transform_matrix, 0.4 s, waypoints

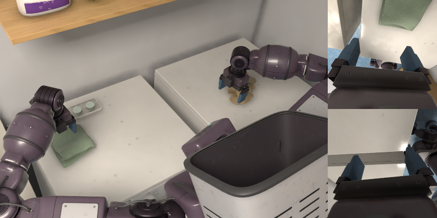R 568 -388 151, 0 0 -100, -99 -12 0, 94. L 679 302 176, 1 -2 -100, 13 -99 2, 93. Camera -180 498 1123, 58 -42 -70, -55 -83 5
right matrix: 0.119 -0.993 0.004 0.568 -0.993 -0.119 -0.003 -0.388 0.003 -0.004 -1.000 0.151; gripper: 0.094
left matrix: 0.991 0.134 0.013 0.679 0.134 -0.991 -0.022 0.302 0.010 0.023 -1.000 0.176; gripper: 0.093

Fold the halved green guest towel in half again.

right matrix: 0.119 -0.993 0.003 0.568 -0.993 -0.119 -0.003 -0.388 0.003 -0.003 -1.000 0.150
left matrix: 0.991 0.133 0.004 0.588 0.133 -0.991 -0.007 0.283 0.003 0.007 -1.000 0.195
